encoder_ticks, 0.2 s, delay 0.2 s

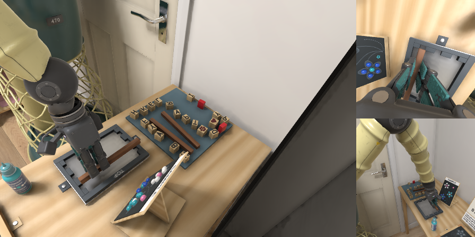R joints 142 19 10 119 -65 -21 -29, 701 -243 56, 26 1 -97, -96 11 -25, 13. Torso joints 555. Camera 1002 -379 536, -37 60 -71, 79 61 10
3668,2263,2164,3400,1309,1811,1718,13,555

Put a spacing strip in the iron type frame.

3665,2265,2159,3398,1304,1816,1704,8,556
